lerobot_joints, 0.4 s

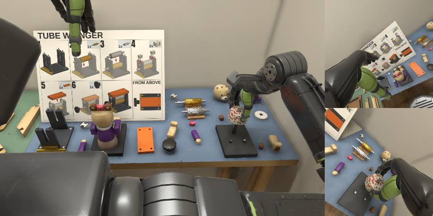R joints 1 78 21 109 80 -78 8, 423 -450 106, -1 0 -100, 99 13 -1, 46, tips 16 14 124, 24 75 125, 6 75 125, -10 43 56, -22 42 51. L joints 136 7 -78 90 100 -103 85, 355 -63 361, 0 0 -100, -100 0 0, 96, tips 15 12 123, 21 -106 124, 4 -106 125, -13 -107 122, -28 -104 102. Torso joints 285. Camera -109 -205 546, 78 -3 -62, -4 -100 0
{"right_j1.pos": 1.3, "right_j2.pos": 77.7, "right_j3.pos": 20.9, "right_j4.pos": 109.4, "right_j5.pos": 79.6, "right_j6.pos": -78.4, "right_j7.pos": 7.8, "right_grip.pos": 48, "right_thumb_x.pos": 16.4, "right_thumb_y.pos": 14.2, "right_thumb_z.pos": 124.5, "right_index_x.pos": 24.3, "right_index_y.pos": 74.6, "right_index_z.pos": 125.4, "right_middle_x.pos": 6.4, "right_middle_y.pos": 75.2, "right_middle_z.pos": 125.1, "right_ring_x.pos": -10.0, "right_ring_y.pos": 43.2, "right_ring_z.pos": 55.7, "right_little_x.pos": -21.7, "right_little_y.pos": 41.6, "right_little_z.pos": 50.7, "left_j1.pos": 136.5, "left_j2.pos": 6.6, "left_j3.pos": -78.2, "left_j4.pos": 89.6, "left_j5.pos": 99.5, "left_j6.pos": -102.8, "left_j7.pos": 85.0, "left_grip.pos": 100, "left_thumb_x.pos": 15.0, "left_thumb_y.pos": 12.0, "left_thumb_z.pos": 123.1, "left_index_x.pos": 21.1, "left_index_y.pos": -105.6, "left_index_z.pos": 124.2, "left_middle_x.pos": 4.0, "left_middle_y.pos": -106.2, "left_middle_z.pos": 125.3, "left_ring_x.pos": -12.6, "left_ring_y.pos": -106.9, "left_ring_z.pos": 121.5, "left_little_x.pos": -28.2, "left_little_y.pos": -104.4, "left_little_z.pos": 102.2, "t1.pos": 284.6}

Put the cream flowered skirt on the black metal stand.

{"right_j1.pos": 0.7, "right_j2.pos": 76.8, "right_j3.pos": 21.2, "right_j4.pos": 109.4, "right_j5.pos": 78.9, "right_j6.pos": -78.5, "right_j7.pos": 7.5, "right_grip.pos": 32, "right_thumb_x.pos": 16.5, "right_thumb_y.pos": 37.3, "right_thumb_z.pos": 120.5, "right_index_x.pos": 22.9, "right_index_y.pos": 63.2, "right_index_z.pos": 123.3, "right_middle_x.pos": 6.2, "right_middle_y.pos": 64.0, "right_middle_z.pos": 122.1, "right_ring_x.pos": -10.1, "right_ring_y.pos": 43.5, "right_ring_z.pos": 55.5, "right_little_x.pos": -21.1, "right_little_y.pos": 40.8, "right_little_z.pos": 51.2, "left_j1.pos": 136.5, "left_j2.pos": 6.6, "left_j3.pos": -78.2, "left_j4.pos": 89.5, "left_j5.pos": 99.5, "left_j6.pos": -102.8, "left_j7.pos": 85.0, "left_grip.pos": 100, "left_thumb_x.pos": 15.0, "left_thumb_y.pos": 12.0, "left_thumb_z.pos": 123.1, "left_index_x.pos": 21.1, "left_index_y.pos": -105.6, "left_index_z.pos": 124.2, "left_middle_x.pos": 4.0, "left_middle_y.pos": -106.2, "left_middle_z.pos": 125.3, "left_ring_x.pos": -12.6, "left_ring_y.pos": -106.9, "left_ring_z.pos": 121.5, "left_little_x.pos": -28.2, "left_little_y.pos": -104.4, "left_little_z.pos": 102.2, "t1.pos": 284.6}
